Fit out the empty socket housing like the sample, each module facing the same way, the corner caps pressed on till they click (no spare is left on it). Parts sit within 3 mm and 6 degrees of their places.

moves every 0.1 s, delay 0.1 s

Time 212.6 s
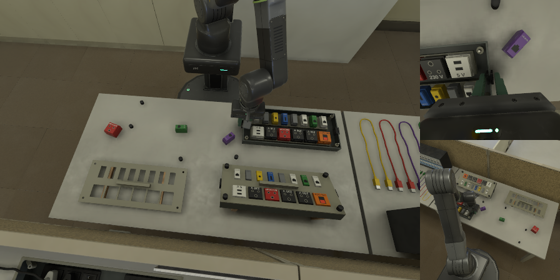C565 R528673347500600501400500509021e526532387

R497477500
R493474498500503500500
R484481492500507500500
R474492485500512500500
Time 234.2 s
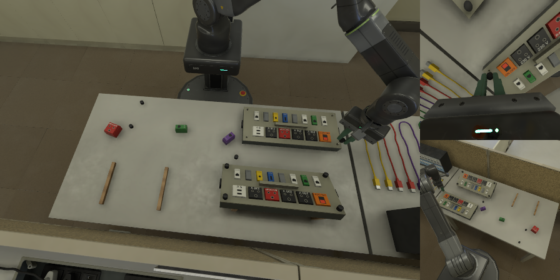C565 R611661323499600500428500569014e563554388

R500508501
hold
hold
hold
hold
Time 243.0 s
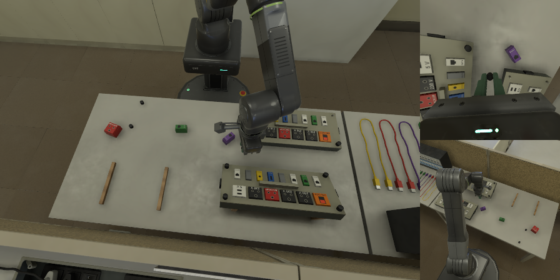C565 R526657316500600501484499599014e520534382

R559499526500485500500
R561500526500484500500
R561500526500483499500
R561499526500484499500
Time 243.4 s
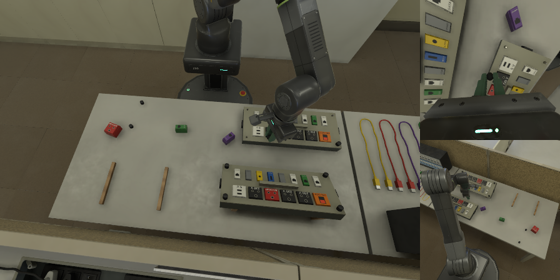C565 R550657326499600500464499593014e533533389

R561499527500484499500
R561499527500484499500
R561499526501484499500
R561499526501484499500
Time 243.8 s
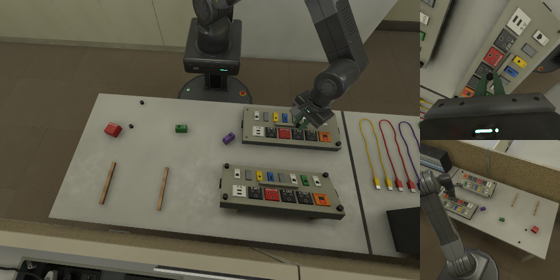C565 R577657338499600500442500581014e545534396

R560499526500484499500
R557500524500485499500
R548501521500487500500
R536505516500490500500
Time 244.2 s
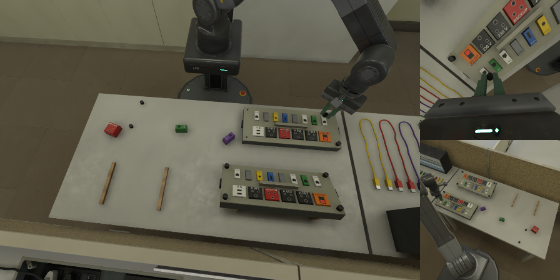C565 R603657348500600500425500566014e558539403

R523509510500494499500
R510515504
R502514501
R499508501
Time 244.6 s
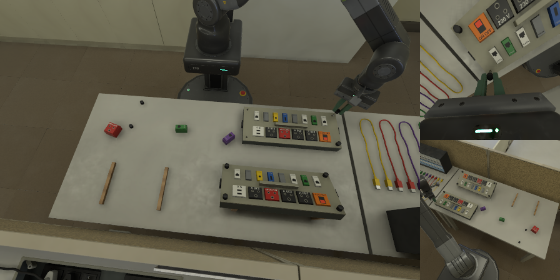C565 R614662353500600500418500558014e565544404

hold
hold
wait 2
R499500501
R499502502
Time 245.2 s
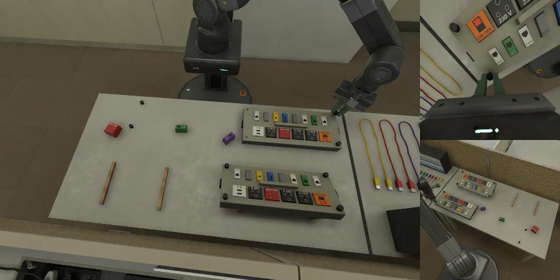C565 R614664353500600500418500558014e565545404

R499504502
R499505501
R499505500
R499505500
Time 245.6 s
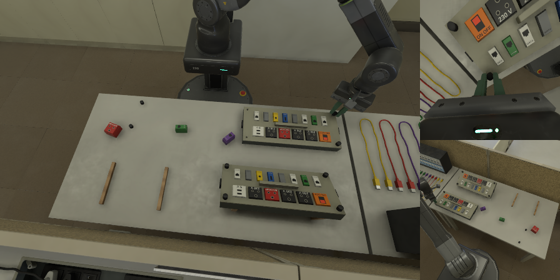C565 R614666354500600500418500558014e566545404

R500505501
R500505501
R499505500
R499506500
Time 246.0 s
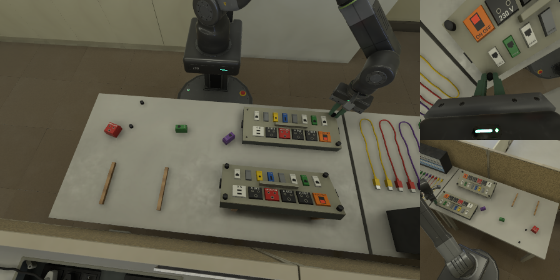C565 R614668354500600500418500558014e567546403

R499506500
R499505500
R500504500
R500503500
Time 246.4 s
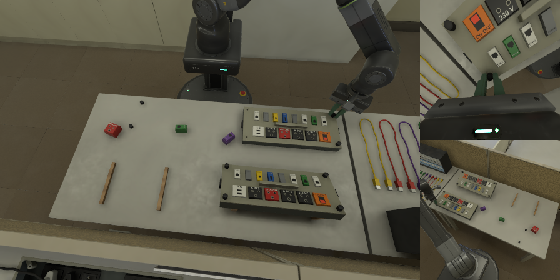C565 R614668354500600500418500558014e567547403

hold
R499502500
hold
hold
R499499500
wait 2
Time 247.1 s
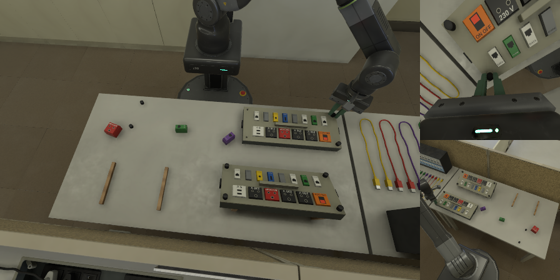C565 R614668354500600500418500558014e567546403

hold
R499499500500500500515
R499499500500500500507
hold
hold
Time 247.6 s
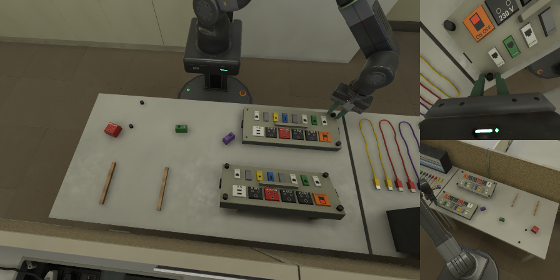C565 R614668354500600501418499558029e567546403

hold
hold
hold
hold
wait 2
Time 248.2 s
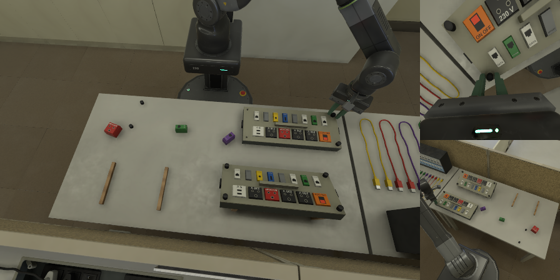C565 R614668353500600500418500558021e567546403

R500497501
R499489501
R496484501
R486488502500503500500
R474494504500506500500
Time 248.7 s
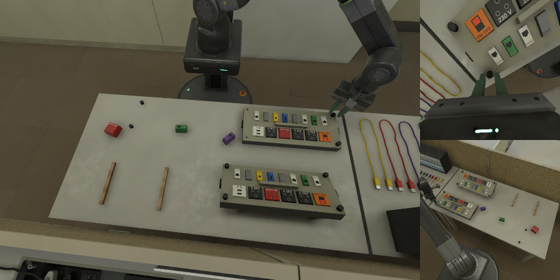C565 R613664354500600500418500558021e565544404

R458497505500510500500
R445499506500513500500
R437500508500516500500
R433499508500517500500
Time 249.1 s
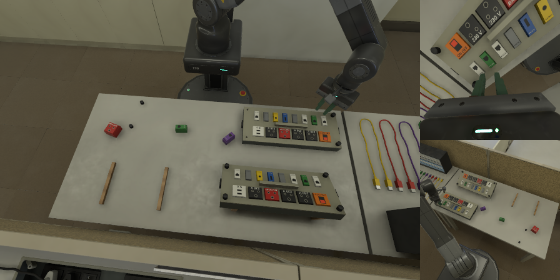C565 R597663355500600500427500569021e556537405

R432499508500516500500
R432499509500516501500
R433500509500516501500
R433500508500516500500
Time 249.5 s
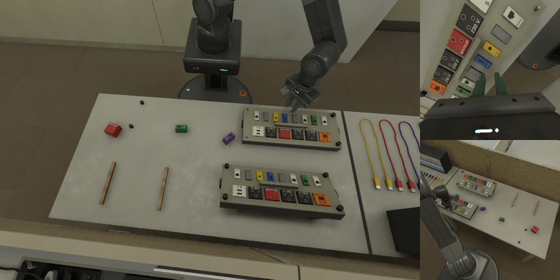C565 R568663359500600500446500584021e542528405

R432500508500517500500
R432499508500517501500
R433499508500516501500
R433499508500516501500
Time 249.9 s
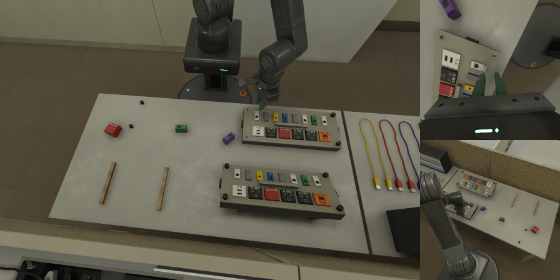C565 R539663362501600501469500595021e528523404

R432500508500516501500
R432500508500516501500
R432500508500517501500
R432499507500517501500
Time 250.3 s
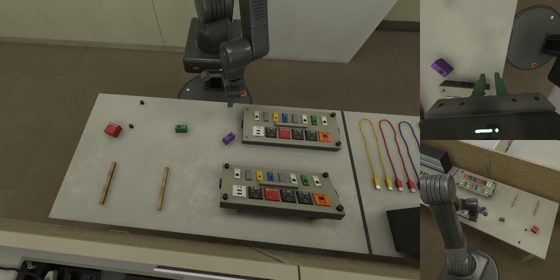C565 R510663365501600501493499600021e514520403

R432499507500516501500
R433500508500516501500
R433500508500516501500
R432500507500516501500
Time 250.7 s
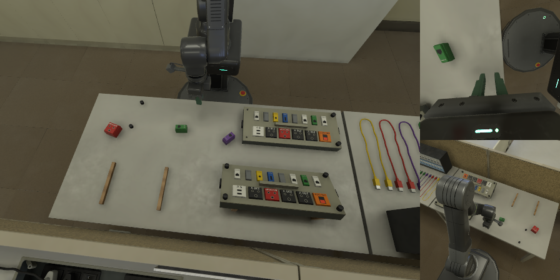C565 R481663368501600500518499598021e497519401

R431500507500516502500
R432500507500517502500
R432500507500517501500
R434500507500516501500
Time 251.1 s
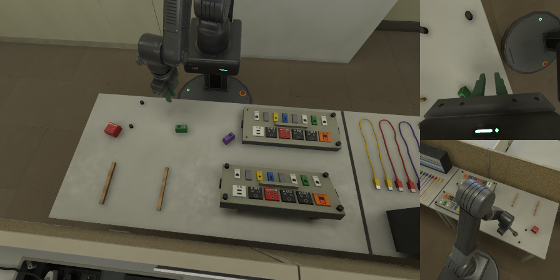C565 R453663372501600500541500591021e481521401

R440499506500514501500
R450500505501512501500
R465505503501508501500
R479508501500504501500
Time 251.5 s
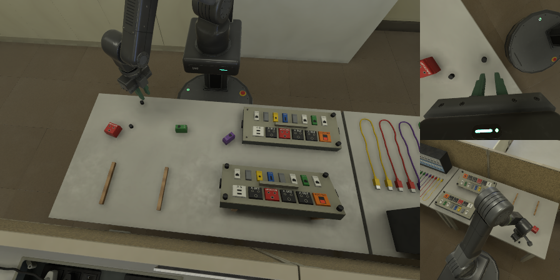C565 R427663374501600500560499580021e466525401

R491505500
hold
R501499500500500501500
hold
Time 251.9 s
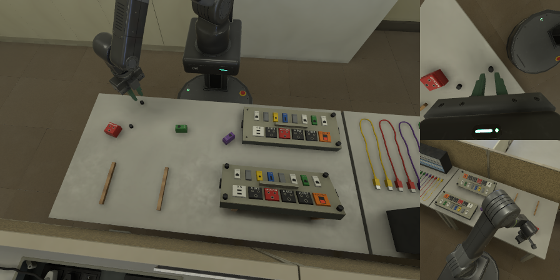C565 R422665375501600500563500578021e461527400

hold
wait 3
R502500500
hold
hold
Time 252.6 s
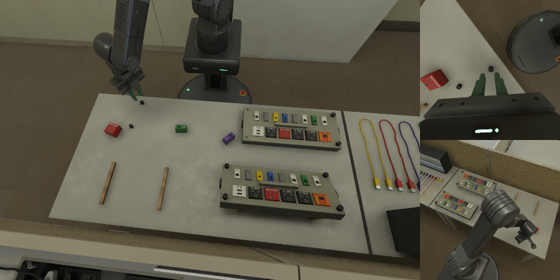C565 R422665375500600500563500578021e462527400

hold
R501500503500500500510
R501504504
R500514503
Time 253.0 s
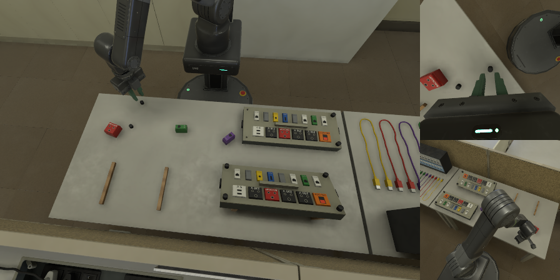C565 R422666375500600500563500578021e462527400

R500523501
R501523500
R501518500
R501509501
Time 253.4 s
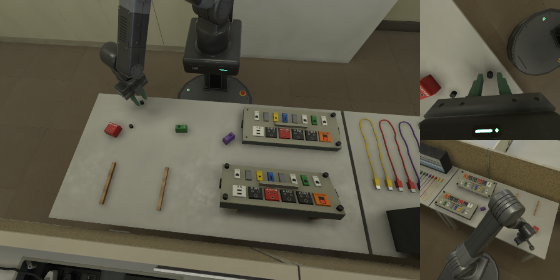C565 R422674375500600500563500578031e458532395

hold
R501499501
hold
R501499501500500500469
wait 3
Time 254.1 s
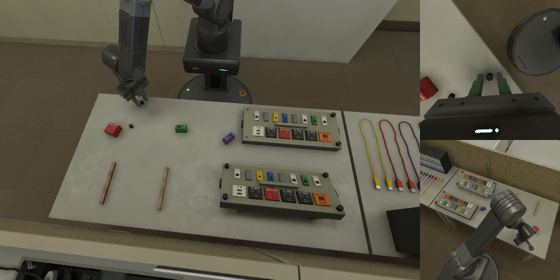C565 R422676376500600500563500578031e456533393

hold
hold
R500499500
R500493500
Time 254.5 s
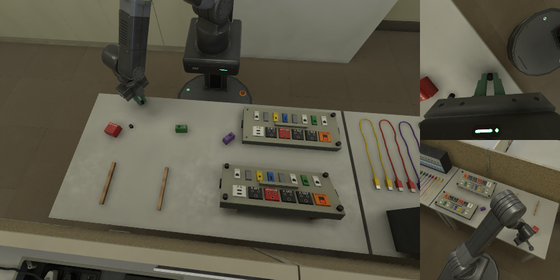C565 R422676376500600500563500578014e456533393

R501484500
R502471500
R505464500500499500500
R515469499500496500500
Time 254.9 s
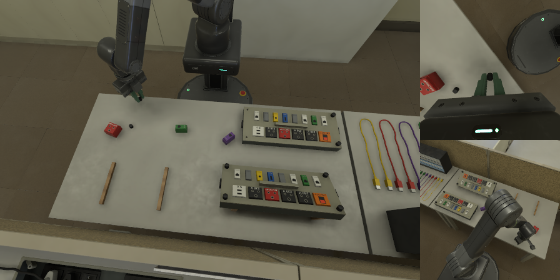C565 R422667375500600500563500578014e460529398

R527480497500492500500
R543491495501487500500
R555497493500483500500
R562500492500481500500
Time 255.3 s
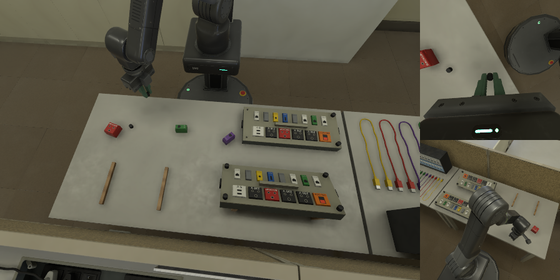C565 R436660373500600501551500586014e471522403

R565500492500480500500
R567500492500480499500
R567500491500480499500
R566500491500479499500
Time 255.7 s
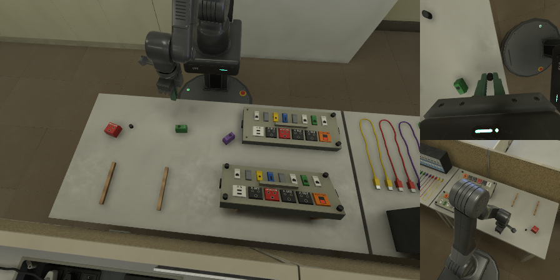C565 R464660370499600501523499597014e487519403

R566500491500479499500
R566500491499480498500
R567500491500480498500
R567500491500480499500
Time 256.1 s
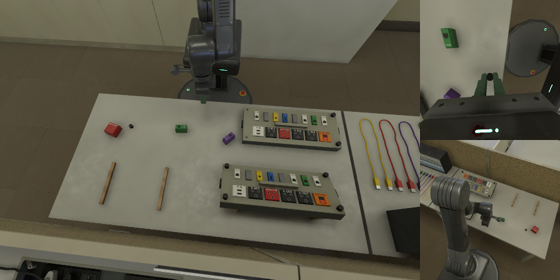C565 R492660366499600500493500600014e502518404

R566500491500479499500
R563500492500480499500
R559500492500482499500
R547500493500486499500
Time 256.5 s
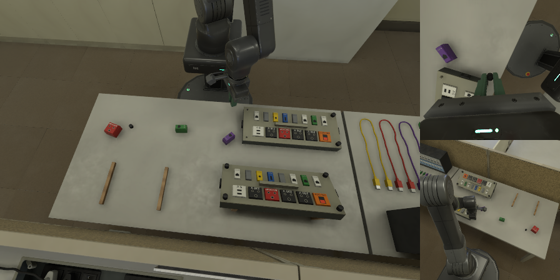C565 R520660363498600500464499593014e516519405

R534501495500489499500
R518507497
R507512499500498499500
R501508499
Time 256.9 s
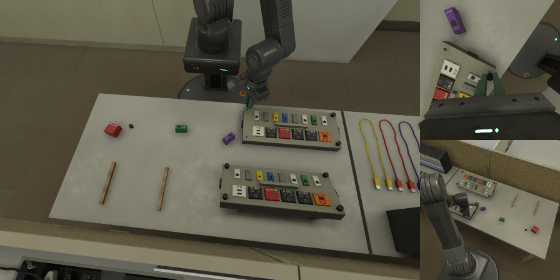C565 R532662361499600500452499588014e525522404

R500503500
hold
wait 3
R499499501
R498499501
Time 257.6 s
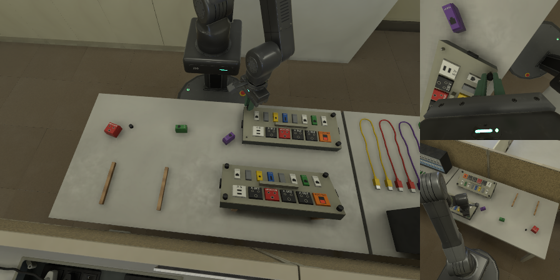C565 R532664361500600500452500588014e526523402

hold
hold
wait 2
R499501501
R499503502500500499500
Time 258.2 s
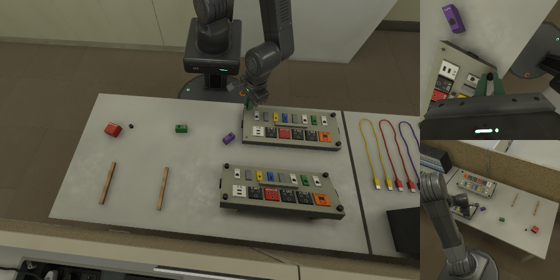C565 R532664361500600500452500588014e526523402

R500504501
R500505501
R499505501
R499505501
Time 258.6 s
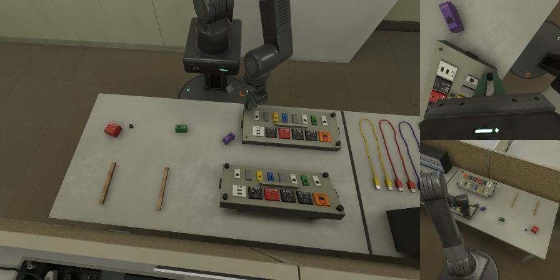C565 R532666361500600500452500588014e526524401

R499505500
R499506501
R499506501
R499506501
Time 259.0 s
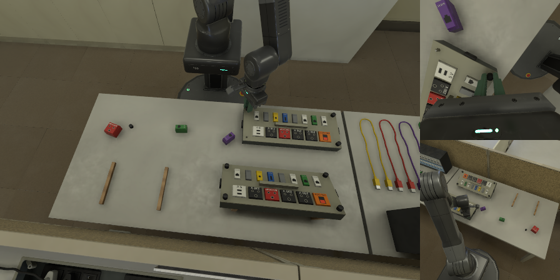C565 R532668361501600500452500588014e527525399

R499507501
R499506501
R499504501
R499503501
hold
hold
R500500500500500500500
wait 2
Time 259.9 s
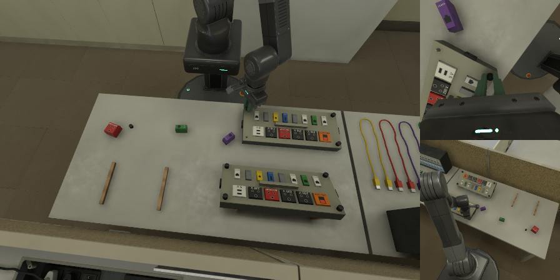C565 R532668361500600500452500588014e527525399

hold
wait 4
R499500500500500500514
R499500500500500500507
hold
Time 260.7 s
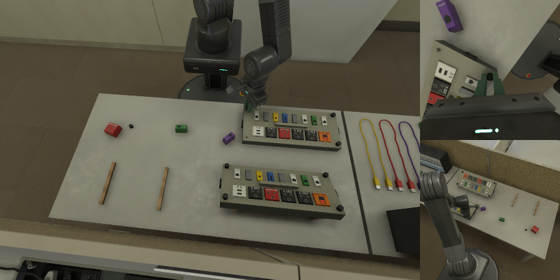C565 R532668361501600499452501588014e527525399

hold
R500499501
hold
hold
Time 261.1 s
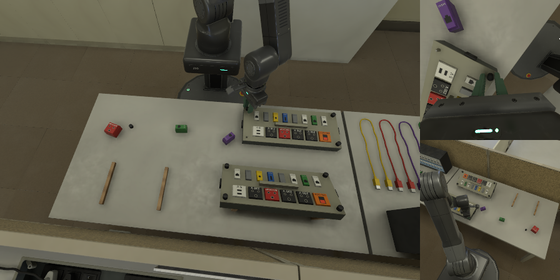C565 R532668361500600500452501588021e527525399

R499493501
R498486501
R490486500500502500500
R480493498500506500500
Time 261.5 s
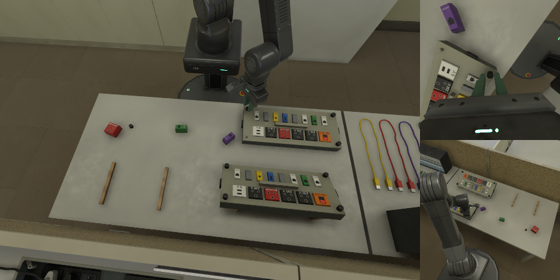C565 R532664361500600500452501588021e526523402

R465498496500510500500
R452499495500514500500
R441499494500517500500
R436500493500518500500
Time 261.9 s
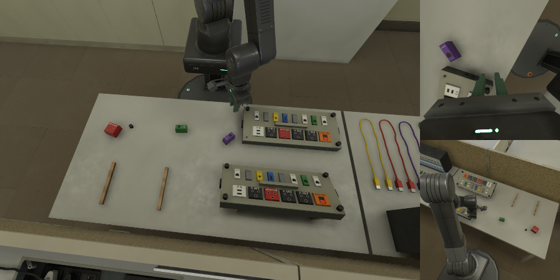C565 R515663359501600500468500595021e518521401

R434500492500519500500
R433500492500519501500
R433500492500520501500
R433500493500520501500
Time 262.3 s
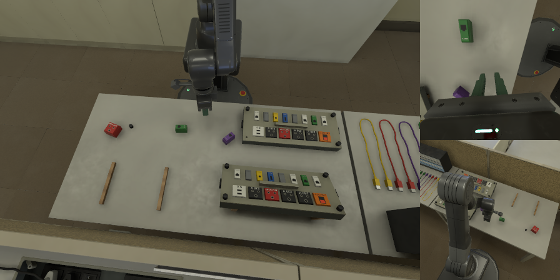C565 R487663355501600500495500600021e502522396

R433499492500519501500
R433499492500519501500
R433500493500519501500
R433500492500519502500
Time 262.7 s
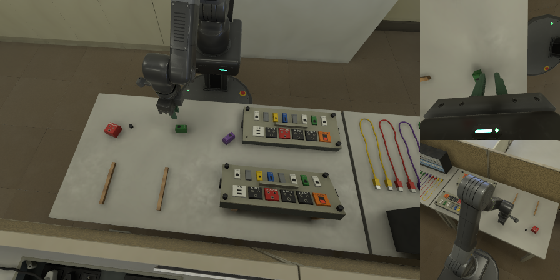C565 R458663352502600500524500597021e486525392

R434500492500519502500
R434500492500519501500
R439500493500518501500
R447500494500516501500
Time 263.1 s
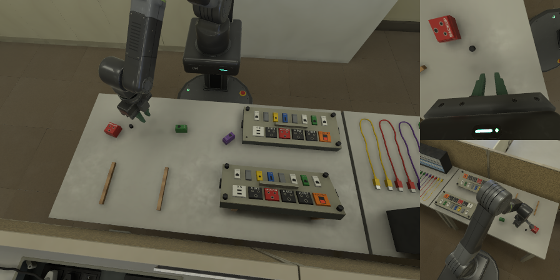C565 R430663348501600500550500586021e470530389

R462502496500512501500
R476506498500507501500
R489506499500503501500
hold
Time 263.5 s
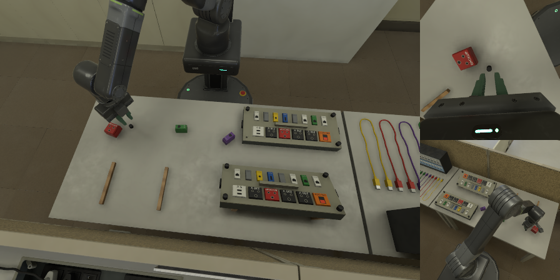C565 R415665346500600500563500578021e460535387

hold
R501499501500500500500
hold
R501499500500500500507
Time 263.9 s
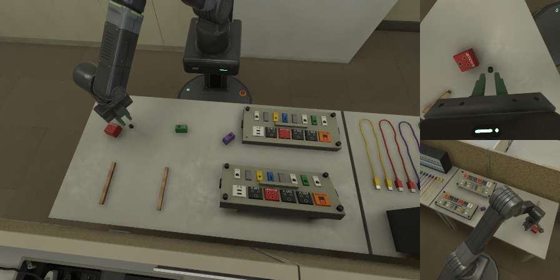C565 R415665346500600500563500577021e460536387

R502500500
R502503501
R502512502
R502522501
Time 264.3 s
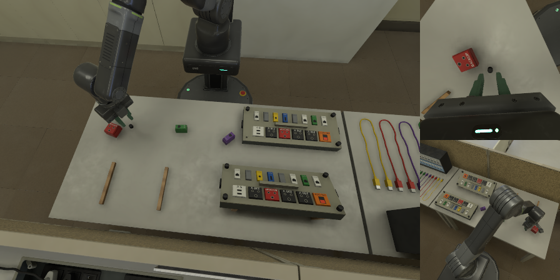C565 R415667346500600500563500577028e459537386

R501523501
R501518501
R501510501
hold
